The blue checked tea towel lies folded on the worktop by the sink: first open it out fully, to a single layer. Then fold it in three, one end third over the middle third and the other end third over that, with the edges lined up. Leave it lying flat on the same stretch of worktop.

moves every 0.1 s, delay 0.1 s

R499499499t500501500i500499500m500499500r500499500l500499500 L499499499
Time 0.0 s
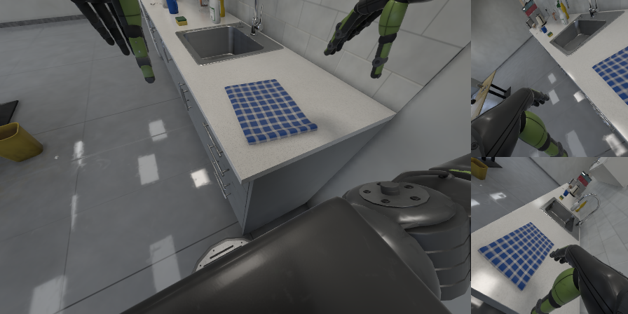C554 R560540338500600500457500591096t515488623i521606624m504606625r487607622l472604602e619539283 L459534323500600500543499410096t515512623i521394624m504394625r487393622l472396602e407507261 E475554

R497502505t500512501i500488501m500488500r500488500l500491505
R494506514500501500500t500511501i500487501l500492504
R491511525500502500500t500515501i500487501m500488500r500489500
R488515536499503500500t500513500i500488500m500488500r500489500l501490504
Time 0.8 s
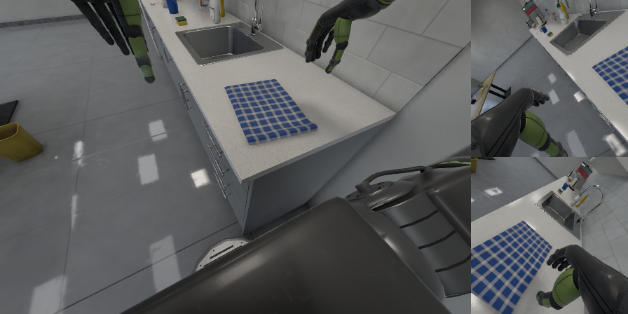C554 R553551360502600497462503593052t515514624i521580626m504581625r488582622l473580609e614526286 L459534323500600500543500410096t515512623i521394624m504394625r487393622l472396602e407507260 E475554

R486520543500503501500t500509500i500487500m500488500r500488500l500489500
R486520542501503500500t500509500i500487500m500488500r500488500l500489500
R485519542501503500500t500510500i500494500m500489500r500488500l500493500
R486519542500503500500t500510500i500494500m500494500r500494500l500495500
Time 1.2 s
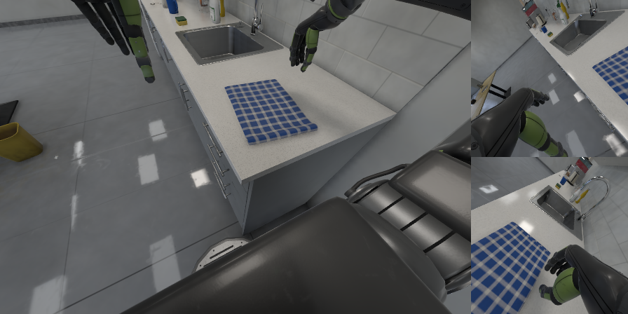C554 R547561378502600496466505594025t515525625i521565626m504566626r488567622l472568609e604516296 L459534323500600500543500410096t515512623i521394624m504394625r487393622l472396602e407507260 E475554

R486519542500503501500t500504500m500496500r500496500l500496500
R486519542500503501500i500498500m500499500
R486519542500503500500t500504498i500496498m500497499
R486519542501503500500t500502500i500499500m500499500
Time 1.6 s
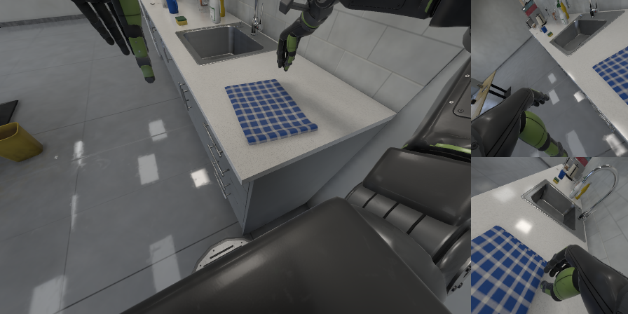C554 R542570397502600494470507595015t515531625i521561626m504561626r488561622l472563609e590513310 L459534322500600500543499410096t515512623i521394624m504394625r487393622l472396602e407507260 E475554

R488516535501503500500
R492510524
R495504513501501501500
hold
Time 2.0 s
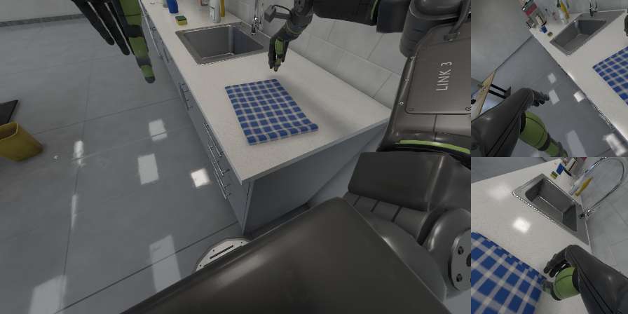C554 R538577411502600494473507596012t515533625i521560626m504560626r488561622l472563609e576518321 L459534322500600499543499410096t515512623i521394624m504394625r487393622l472396602e407507260 E475554

R500498499
hold
hold
hold
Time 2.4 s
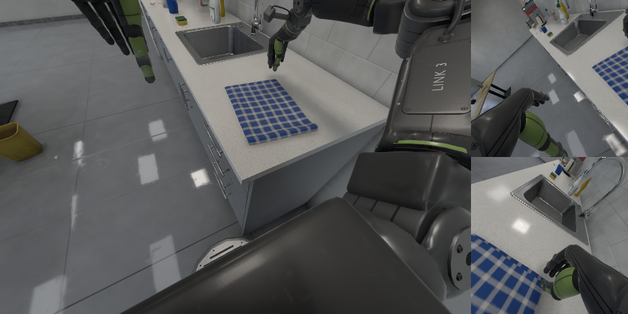C554 R538577412501600494473506596012t515533625i521560626m504560626r488561622l472563609e575519322 L459534322500600500543499410096t515512623i521394624m504394625r487393622l472396602e407507260 E475554

hold
R499497497
hold
R500497498
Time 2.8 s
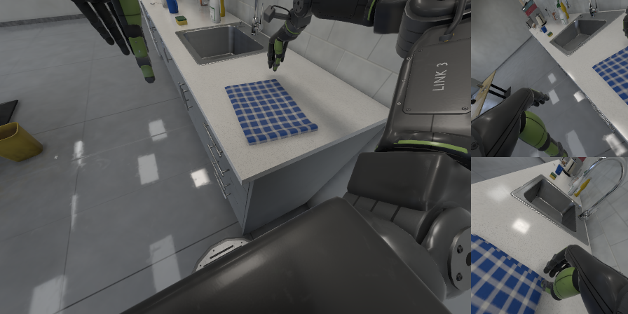C554 R537577411501600494473506596012t515533625i521560626m504560626r488561622l472563609e575519322 L459534322500600499543499410096t515512623i521394624m504394625r487393622l472396602e407507260 E475554

hold
hold
R500508499
R501518498499500499500
R502522498
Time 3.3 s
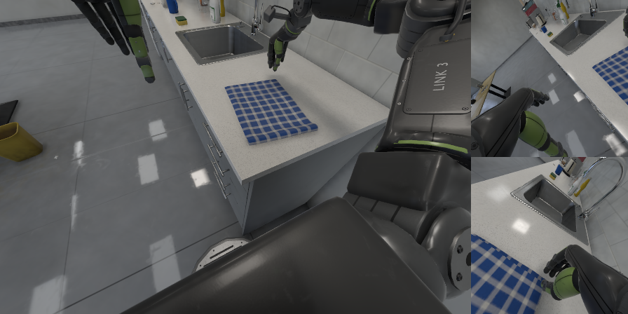C554 R538578411501600494473506596012t515533625i521560626m504560626r488561622l472563609e575519322 L459534322500600499543499410096t515512623i521394624m504394625r487393622l472396602e407507260 E475554

R501519499499500500500
R500511498
hold
hold
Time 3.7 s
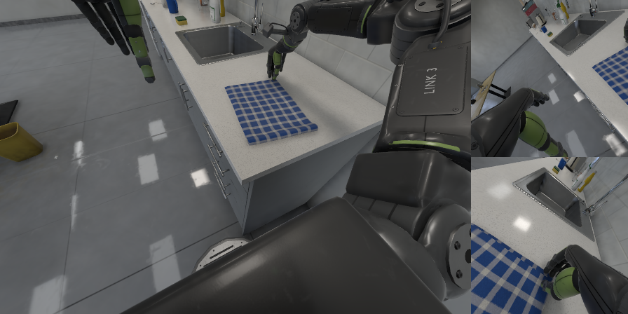C554 R538586411502600492473508596012t515533625i521560626m504560626r488561622l472563609e576522323 L459534322500600499543499410096t515512623i521394624m504394625r487393622l472396602e407507260 E475554

R500498499
hold
hold
R500503498500501499500
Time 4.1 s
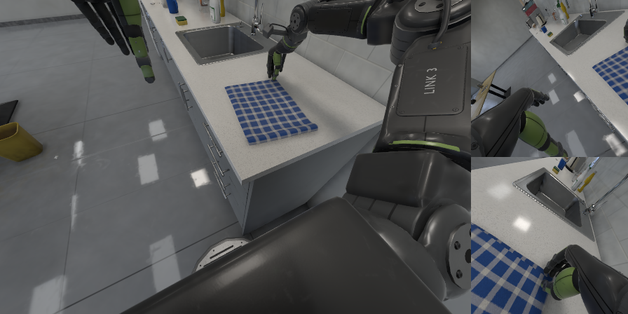C554 R539586411502600492473508596012t515533625i521560626m504560626r488561622l472563609e576522323 L459534322500600500543499410096t515512623i521394624m504394625r487393622l472396602e407507260 E475554

R500508498
R500508498
R500506499
R500506498
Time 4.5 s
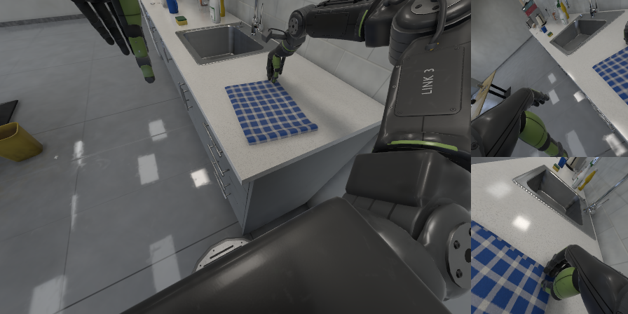C554 R539589411503600492474508596012t515533625i521560626m504560625r488561622l472563609e576523324 L459534322500600499543499410096t515512623i521394624m504394625r487393622l472396602e407507260 E475554

R500507498
Ri500501500
R500508498m500502501
hold
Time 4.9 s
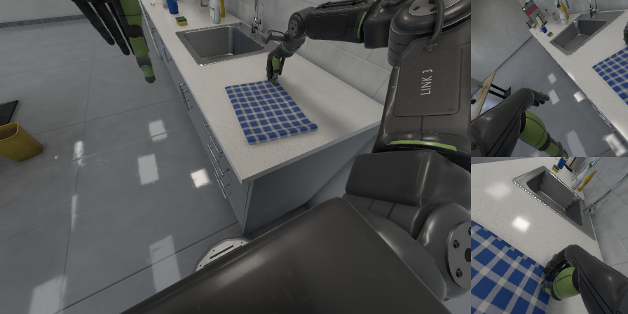C554 R539590412502600493474507596011t515533625i521559625m504559625r488561622l472563609e575523324 L459534323500600500543500410096t515512623i521394624m504394625r487393622l472396602e407507261 E475554

Ri500502500
Rt501501499m500503501
hold
R501507498t500494500
Rt498477500
Rt497475500
hold
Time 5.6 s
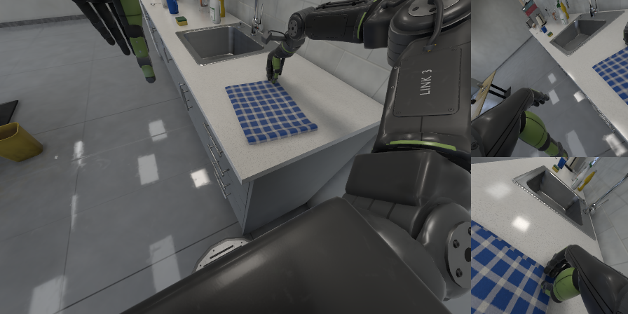C554 R539590412502600493474507596015t514529624i521559625m504559624r488561622l472563609e575523324 L459534323500600500543499410096t515512623i521394624m504394625r487393622l472396602e407507261 E475554

hold
hold
hold
hold
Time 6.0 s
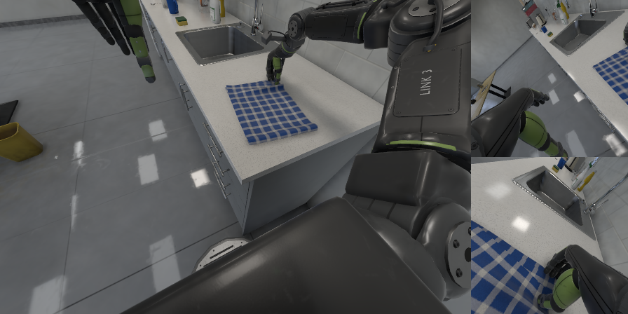C554 R539590412502600494474507596036t512508624i521559625m504559624r488561622l472563609e576523324 L459534323500600500543499410096t515512623i521394624m504394625r487393622l472396602e407507261 E475554

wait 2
R501501497
R501494497
R500484498
R499476498
R499481497i500501500
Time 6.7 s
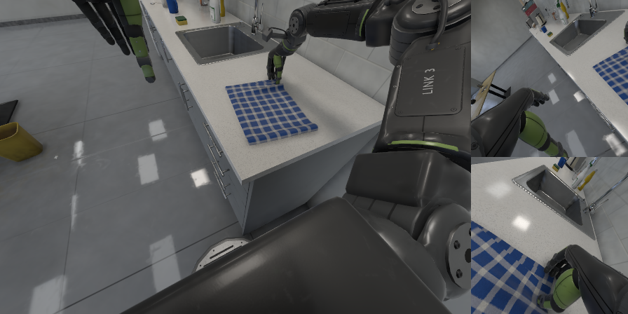C554 R539587411503600492474508596039t512507624i521561625m504561625r488561622l472563609e576522323 L459534322500600499543499410096t515512623i521394624m504394625r487393622l472396602e407507260 E475554

hold
hold
hold
R501496495501500500500t503510500i500506500m500506500r500506500l500506500
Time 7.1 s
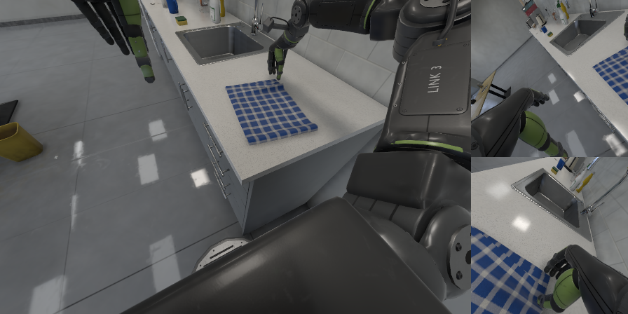C554 R539583411503600492474508596039t512507624i521562625m504562626r488561622l472563609e576521323 L459534322500600500543499410096t515512623i521394624m504394625r487393622l472396602e407507260 E475554

R503493490t503507500i500518500m500514499r500517500l500517500
R504492488501500501500m500514499
R504494489502500501500i500511500m500512500r500513500l500512500
R503494490
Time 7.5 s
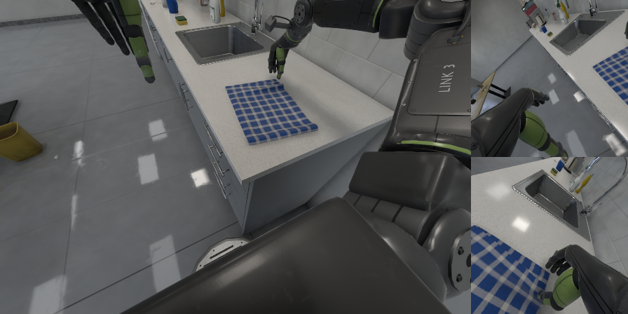C554 R540581408502600494474507596045t514514624i521576625m504573625r487575622l472577610e579519320 L459534322500600499543499410096t515512623i521394624m504394625r487393622l472396602e407507260 E475554

R503493490501500500500
R503493489501500500500
R503493489
R504494489501500500500
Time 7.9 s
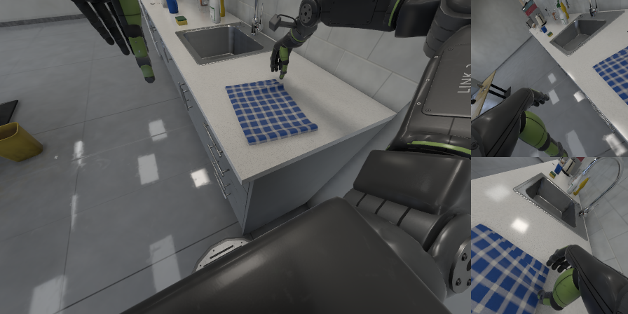C554 R541579404501600496474504596050t515514624i521579625m504579625r487580622l472581610e584517316 L459534322500600499543499410096t515512623i521394624m504394625r487393622l472396602e407507260 E475554

R504494490502500500500
hold
R500498497
hold
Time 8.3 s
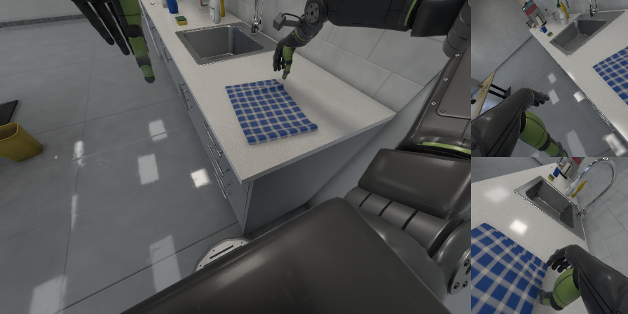C554 R543577401501600498474502597050t515514624i521579625m504579625r487580622l472581610e587516313 L459534322500600499543499410096t515512623i521394624m504394625r487393622l472396602e407507260 E475554

hold
R500504497t500501501r500496500l500497500
R500510496501500501500t501508500i500496500m500498500
R500518494502500501500t500504500i500497500m500497500
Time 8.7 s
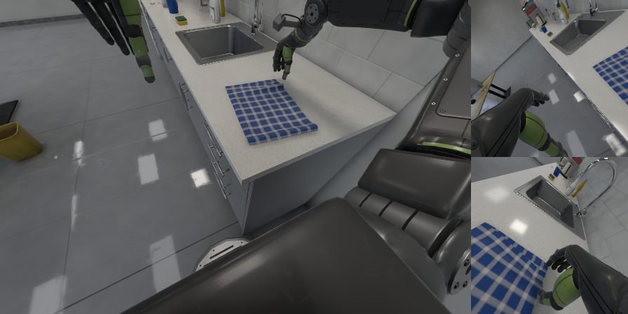C554 R543578400501600498474503597050t515514624i521579625m504579625r487580622l472581610e587516313 L459534322500600499543499410096t515512623i521394624m504394625r487393622l472396602e407507260 E475554

R500521494503499501500t501510499i500495500
R500518494t500499500i500499500m500499500
R499511495502500501500m500499500
R499505497501500500500
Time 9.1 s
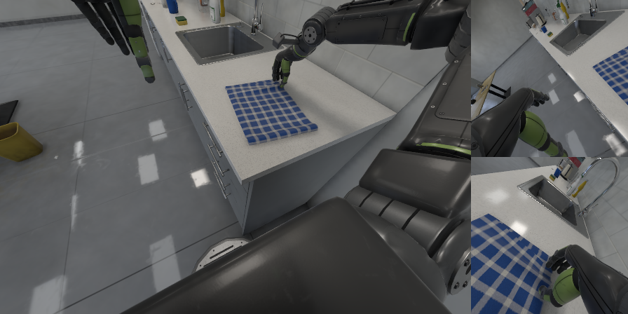C554 R543587399499600500473499596038t515522624i521575625m504576625r487576622l472579610e590519313 L459534322500600499543499410096t515512623i521394624m504394625r487393622l472396602e407507260 E475554

hold
hold
Rt500501500i500499500m500499500r500498500
Rt500504500i500495500m500495500r500494500l500496500
hold
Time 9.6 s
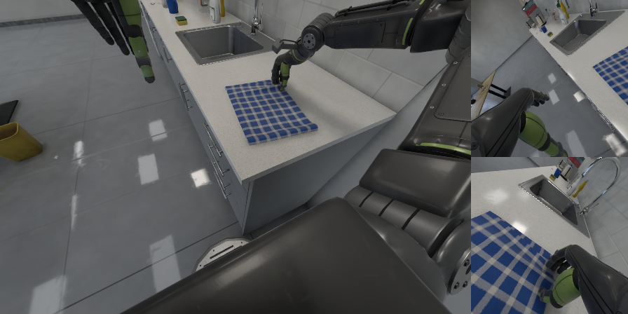C554 R543588398499600501473499596042t515518624i521575625m504576625r487576622l472579610e590519313 L459534322500600499543499410096t515512623i521394624m504394625r487393622l472396602e407507260 E475554

Rt500504500i500495500m500495500r500494499
Rt500504500i500495500m500495500r500494500l501496500
Ri500495500m500495500r500494500l501496500
Rt500504500i500495500m500495500r500495500l500496500
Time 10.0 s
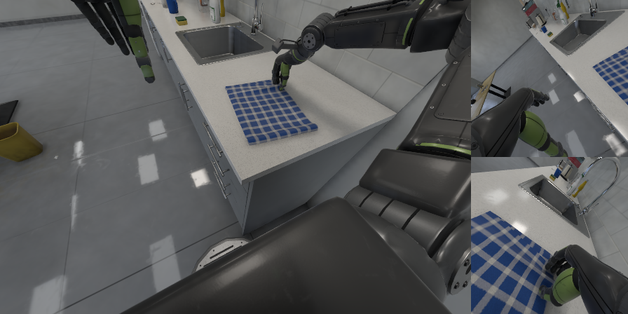C554 R543588398499600501473499596031t515523624i521569625m504570625r487568622l472574610e590519313 L459534322500600499543499410096t515512623i521394624m504394625r487393622l472396602e407507260 E475554

Rt500504500i500495500m500495500r500494500l500496500
Rt500504500i500495500m500495500r500494500l500495500
Rt500504500i500495500m500495500r500495500l500495500
Rt500504500i500494500m500495500r500494500l500494500
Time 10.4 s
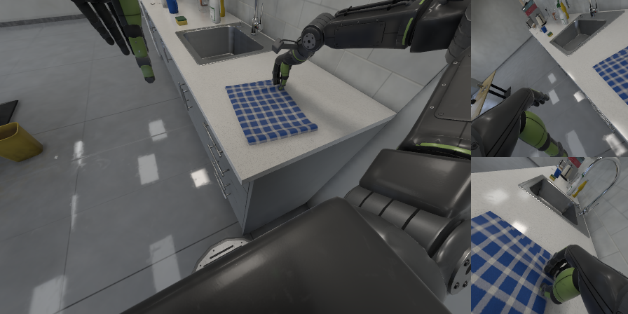C554 R543588398499600501473499596020t515527624i521563626m504563625r487561622l472569610e590519313 L459534322500600499543499410096t515512623i521394624m504394625r487393622l472396602e407507260 E475554

Rt500504500i500494500m500495500r500494500l500494500
Rt500504500i500494500m500495500r500494500l500494500
Rt500504500i500494500m500495500r500494500l500494500
Rt500505500i500494500m500495500r500494500l500494500
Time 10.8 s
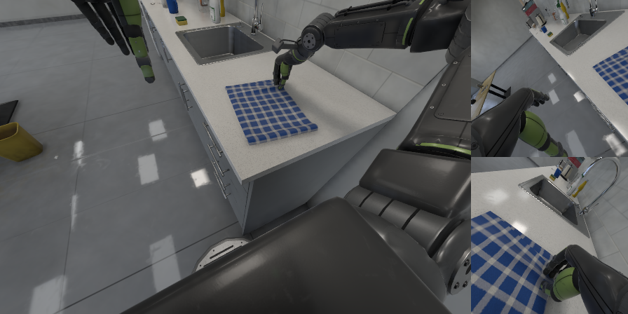C554 R543588398499600501473499596009t515532624i521556626m504557625r487554622l472561610e590519313 L459534322500600499543499410096t515512623i521394624m504394625r487393622l472396602e407507260 E475554

Rt500505500i500494499m500495500r500494500l500494499
Rt500505500i500494498m500495500l500494499
Rt500506500m500495500l500494500
Rt500506500m500495500l501495500
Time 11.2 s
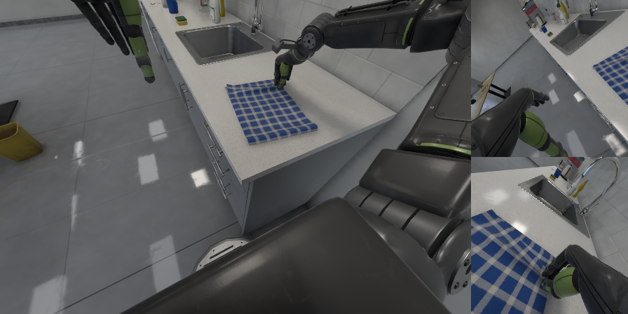C554 R543588398499600501473499596000t515536625i521550626m504551626r487547622l472554609e590519313 L459534322500600499543499410096t515512623i521394624m504394625r487393622l472396602e407507260 E475554

Rt500503499i500499500m500499499
Rt501519493i499490496m500494497
Rt503532485i498482492m501491495
Rt505540479i497477489m501488494
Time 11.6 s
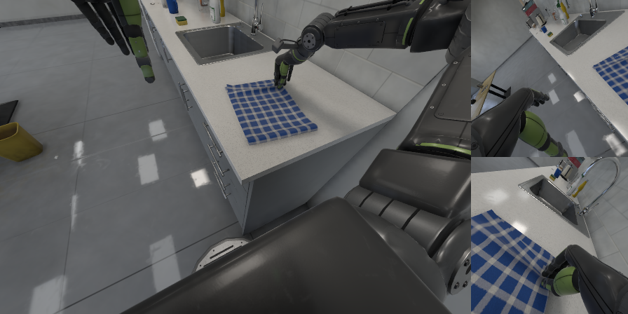C554 R543588398499600501473499596000t515537625i522551626m504549625r487547622l473549609e590519313 L459534322500600499543499410096t515512623i521394624m504394625r487393622l472396602e407507260 E475554

hold
hold
hold
hold
R500495496
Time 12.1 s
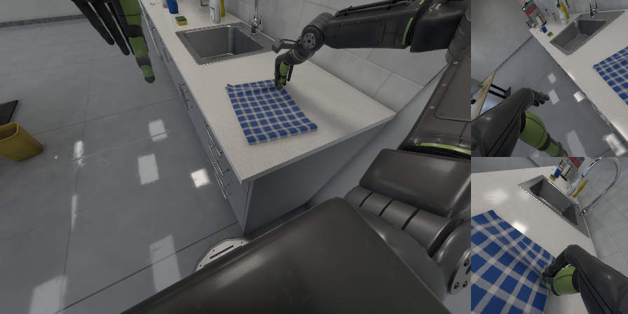C554 R543588398499600501473499596000t516539625i521549625m506548626r487547622l473549609e590519313 L459534322500600499543499410096t515512623i521394624m504394625r487393622l472396602e407507260 E475554

R501490493
R502484490501501500500
R503481488
R503483489
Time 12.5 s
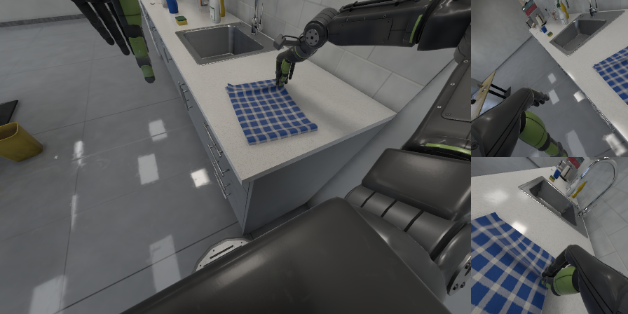C554 R543585396499600502473498596000t516539625i521550625m506548626r487547622l473549609e592518310 L459534322500600499543499410096t515512623i521394624m504394625r487393622l472396602e407507260 E475554

R502488492
R500494496
L499499499
hold
